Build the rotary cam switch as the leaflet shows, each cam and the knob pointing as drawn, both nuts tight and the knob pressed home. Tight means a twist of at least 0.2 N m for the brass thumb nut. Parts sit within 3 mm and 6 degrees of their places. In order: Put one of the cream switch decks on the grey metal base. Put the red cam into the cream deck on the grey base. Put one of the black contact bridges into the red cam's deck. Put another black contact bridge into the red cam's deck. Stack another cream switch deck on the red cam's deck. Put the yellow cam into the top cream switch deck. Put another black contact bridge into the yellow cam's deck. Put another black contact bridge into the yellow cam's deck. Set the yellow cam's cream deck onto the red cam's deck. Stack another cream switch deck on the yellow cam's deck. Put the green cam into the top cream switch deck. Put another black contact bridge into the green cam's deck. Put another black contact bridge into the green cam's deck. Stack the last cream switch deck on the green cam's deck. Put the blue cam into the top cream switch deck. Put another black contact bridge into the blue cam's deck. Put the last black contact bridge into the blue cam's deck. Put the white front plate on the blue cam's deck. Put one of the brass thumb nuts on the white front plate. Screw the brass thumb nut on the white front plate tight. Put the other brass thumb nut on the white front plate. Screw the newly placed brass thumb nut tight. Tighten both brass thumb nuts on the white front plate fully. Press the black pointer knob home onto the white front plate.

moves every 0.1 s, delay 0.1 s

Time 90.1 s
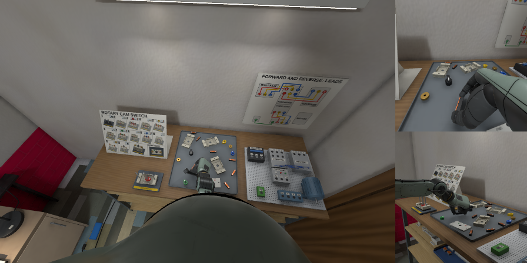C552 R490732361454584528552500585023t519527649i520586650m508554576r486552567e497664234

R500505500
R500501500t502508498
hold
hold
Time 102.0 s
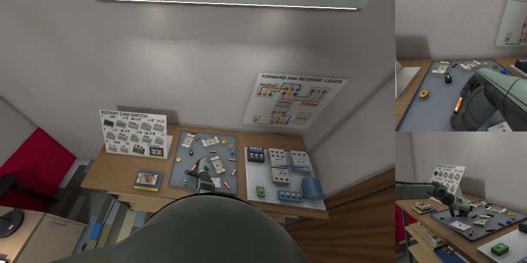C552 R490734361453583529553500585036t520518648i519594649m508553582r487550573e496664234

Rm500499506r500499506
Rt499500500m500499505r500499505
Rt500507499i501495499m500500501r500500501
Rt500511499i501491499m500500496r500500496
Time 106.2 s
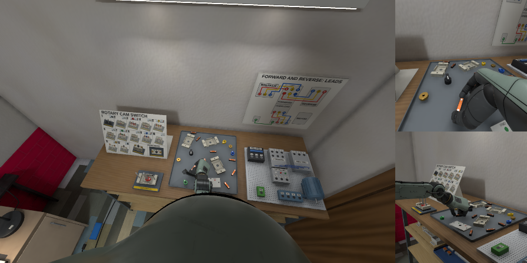C552 R489733361454583532557500582020t520529648i520582649m508554576r486551567e497664233

R498485499t500506499i501493499r500501500
R494484498500499500500t501504500i501496500
R489484497500497501500t501502500i500499500m500500501r500500501
R481483495500494501500t501501500m500499503r500499502
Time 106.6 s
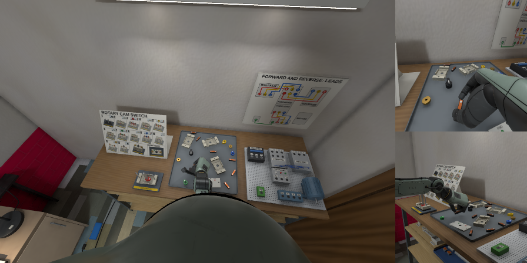C552 R488727361454583531557500582015t519532648i521578649m508554576r486552567e497664231

R475482492500492500500t501502499r500499503
R470480490500490500500i500499500m500499503r500499503
R466478489500489500500t500502499i500498500
R464477489500489501500t500503500i500497500
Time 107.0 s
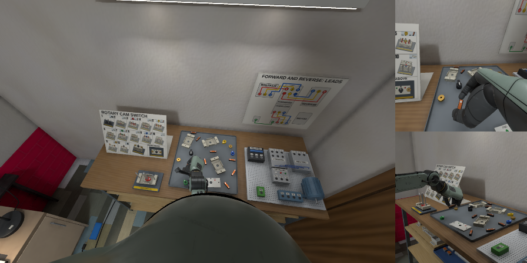C552 R478719358451583526547500588015t520532648i520579649m508553579r487551570e498663228

R464477489500489501500t500504499i501495499m500500499r500501499
R464477490500489501500t500505499i501495499m500501498r500501498
R465478490500489501500t501506499i501494499m500501497r500501497
R468480491500490501500
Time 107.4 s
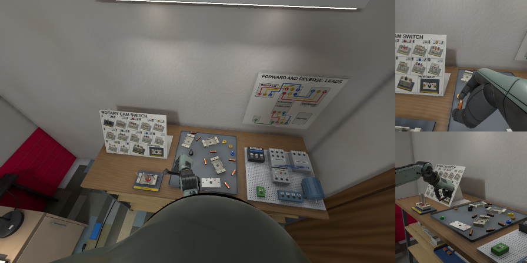C552 R462709352448583518533500595015t520532648i521578649m508553579r487551570e501663227

R471484491500491501500t501508499i501493499m500500498
R473490492500493501500t501509498r500500499
R474497492499495501500i501493498
R474500492499495501500t501510498i501492498
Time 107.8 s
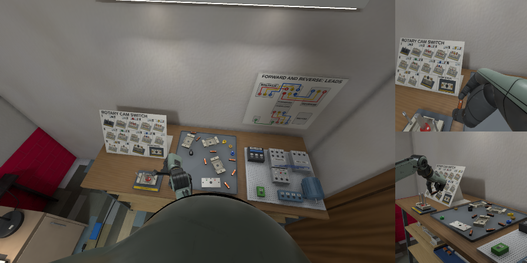C552 R448702348446583512520499598015t520532648i521578650m509554576r487551568e502663229

R475502492500495500500
R476502492500496500500t501508499i500494499
R478501493500497501500t501507499i500495499
R483500495500497501500t501505499i500496499m500500501r500500501
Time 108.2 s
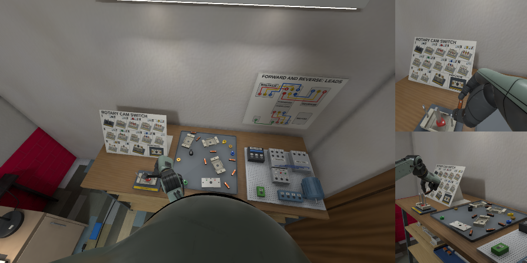C552 R436703344445583508513500599014t519532649i521578650m509554576r487551568e504663231

R488501496t501504499i500497499m500500503r500499502
R491501496500499500500m500499504r500499503
R493502497m500499504r500499503
R495503498i500497500r500499503
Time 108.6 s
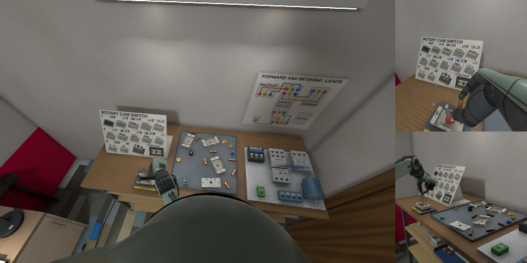C552 R430703342445583506511500599014t520532649i520578650m509553579r487550570e504663232

R497505499
R498506499
R499508499
R500511500
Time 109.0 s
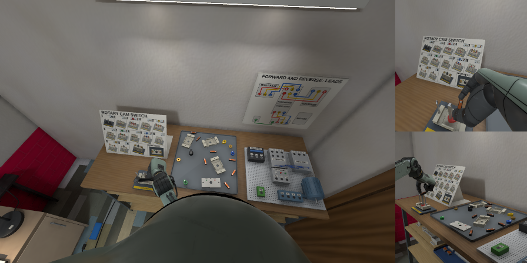C552 R429705341445583506511500599014t520532649i520579650m509552581r487549572e504663233

R500514500m500500502r500500501
R501516500t501503499i500497499
R500517500t501502499i500498499m499500502r500500502
R500517500t501502500m499500502
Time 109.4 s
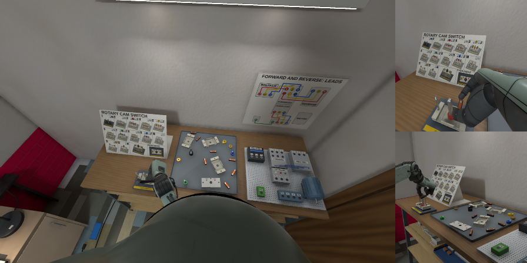C552 R429711342445583506511500599014t520532649i520579650m509552582r487549573e504663233

R501517500t500504499i500497499m500500502r500500502
R501517500m500500501r500500501
R500516500m500500499r500500499
R500514500i501496499
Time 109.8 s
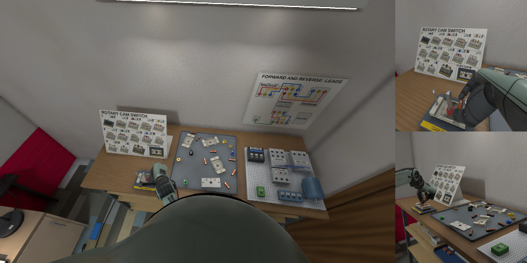C552 R429719342445583506511500599014t520532648i520579650m508552584r487549575e504663233

R500511500t501504500
R500505500
hold
hold
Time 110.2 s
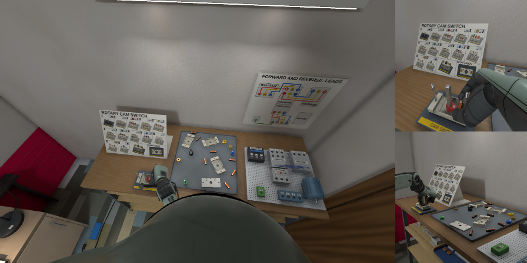C552 R429723342445583506511500599014t520532649i521578649m508552583r487549574e504664234

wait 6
R501501500
R501502500
R500502500
R500502500
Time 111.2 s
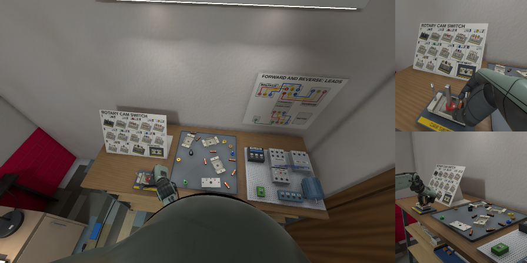C552 R429724342445583506511500599014t520532649i521578649m508552583r487549574e504664234

R501502500
R501503501t502504499i500497500
R501503501
R501503501
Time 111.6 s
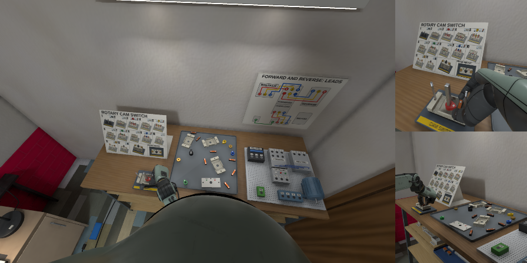C552 R430725342445583506511500599014t521532649i521578650m508552583r487549574e503664234

R500503501
R500504501t498504499
hold
hold
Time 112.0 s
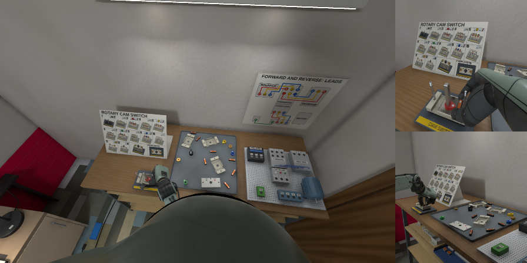C552 R430725342444583506511500599015t523532649i521578650m508552583r487549574e503664234

R499502501
R499501500t497505499i500495499m500501499r500500499
R500500501
R500500502r500500498
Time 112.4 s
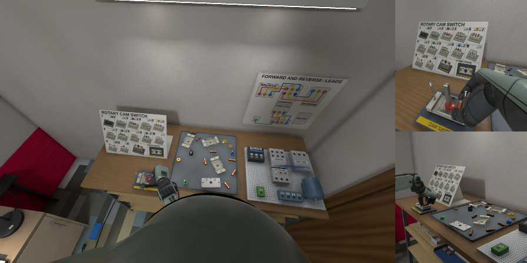C552 R430725342444583506511500599015t522532649i521578650m508553582r487549573e503664234

Rm500500499
R500500502i500496499
Rt501504499i501497499m500500501r500500501
R500501501i500498499r500500502
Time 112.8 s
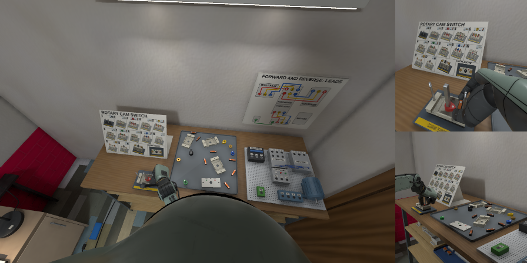C552 R430725343445583506511500599015t520532649i520578650m508553581r487549572e503664234

R500502500t501503500m500500502
R500502500t501504499i500496499
R500502500
R500503500t501505499
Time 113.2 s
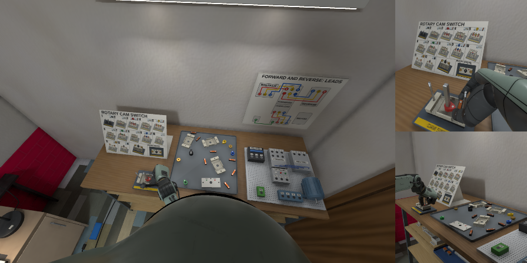C552 R430726343445583506511500599015t520532649i520578650m508553583r487549573e503664235

Rt501506499i501495499m500500499r500500499
Rt500507499i501494499m500500497r500501498
Rt500508499i501493499r500501497
Ri501492498m500500496r500501497
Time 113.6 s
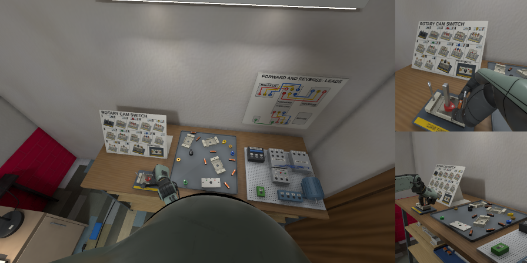C552 R430726343444583506511500599014t521532649i521578650m508553580r487550572e503664235

Rt500507499i500494499m500500498
Rt500502499i500498499m500500501r500500501
R500502500t500500499i500501500
Rt500499500i500501500
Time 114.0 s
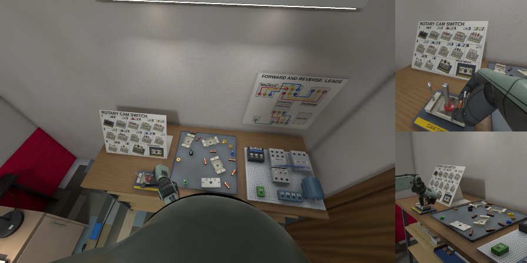C552 R430726343444583506511500599015t521532649i520578650m508553579r487551571e503664235

Rt500499500i500501500
Rt500498500i500501500
Ri500501500
R499501499t499495500i499503500
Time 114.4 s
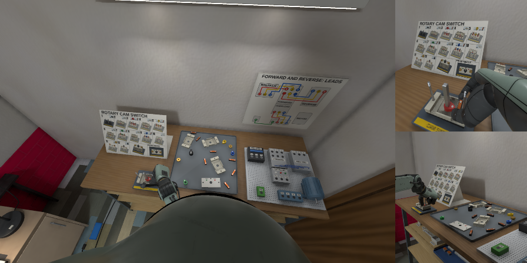C552 R430726343444583506511500599016t522531648i521580650m508553580r487551572e503664235

Rt499494500i500503500
Rt499496500i500503500m500500501r500499501
Rm500500502r500499502
Rt498495501i499505500m500500505r500499504
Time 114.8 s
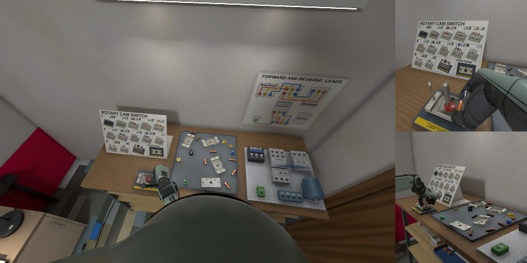C552 R430726343445583506511500599021t521528648i520583650m508553581r487550572e503664235

R500500499t498494501m500500506r500499505
Rt497493501m500500503r500499505
Rm500500503r500499504
Rt497493500m500500503
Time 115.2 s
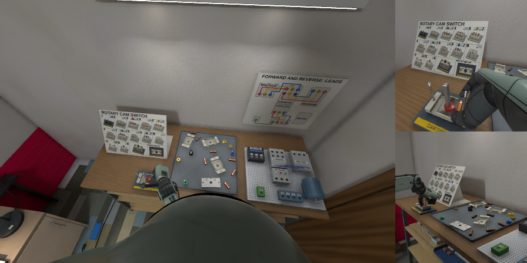C552 R430726343444583506511500599025t521527649i520588650m508553586r487548578e503664234

Rt497492500i500501500
Rt497488500i500504500
R500500498t499493500i500503500
Rt500497500
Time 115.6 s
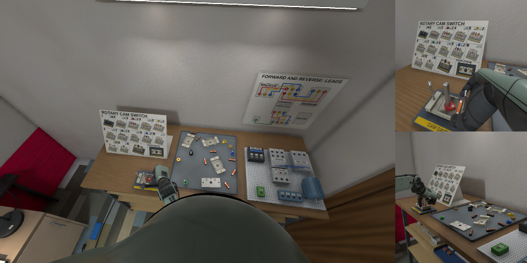C552 R430726343445583506511500599035t518518649i520590650m508553589r487548579e503664235

Rt501502500
Rt501504500
hold
hold
R499500498
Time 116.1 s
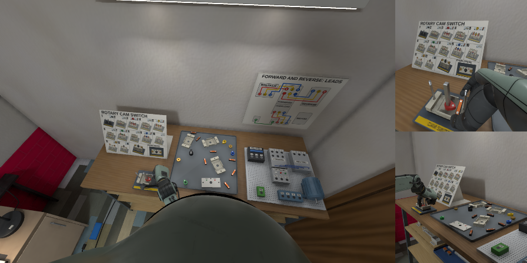C552 R430726342445583506511500599033t519520649i520591650m508553589r487548579e503664234

R499501496
R500501495
R500501496
R499501496
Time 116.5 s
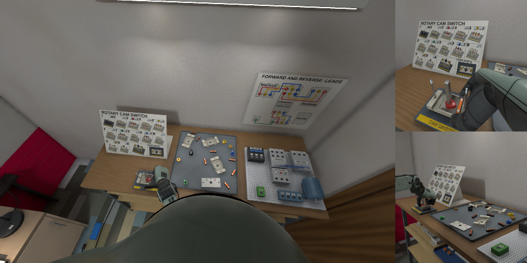C552 R430727341445583506511500599033t519520649i520591650m508553589r487548579e504664233

R499501496
R500500497
hold
R500500499
